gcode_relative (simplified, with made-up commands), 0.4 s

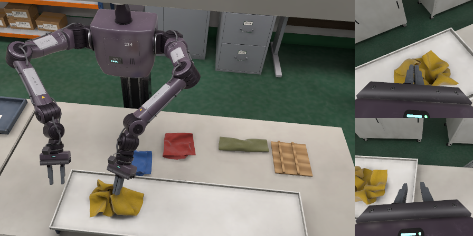R 694 -178 963, 64 11 -76, 17 -99 0, 34. L 716 71 964, 63 -17 -76, -44 -88 -17, 2. Base. Camera 1403 340 2130, -69 -4 -72, -9 100 3

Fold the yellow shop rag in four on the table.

T1 G91 G1 X16.7 Y55.1 Z-11.3 A0.0 B-2.1 C-4.0 S33.9
T2 G91 G1 X-4.0 Y19.7 Z7.6 A-0.5 B2.6 C-9.2 S0.2
